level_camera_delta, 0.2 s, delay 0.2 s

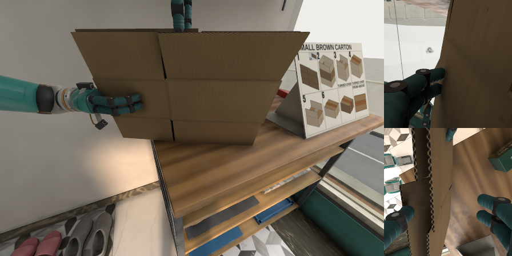R -21 -32 320, 0 100 0, 1 0 100, 80, tips 0 -52 145, 12 45 146, -12 45 146. L -136 116 318, 100 0 -1, 1 -1 100, 5, tips 0 10 145, 12 -10 145, -12 -13 146. Base. Head -3 32. Camera 256, 0 53 85, 100 0 0

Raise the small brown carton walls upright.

R500504500500500500495t500505501m500500500 L500500500499499500495t500476486i500520490m500522490 B500500500
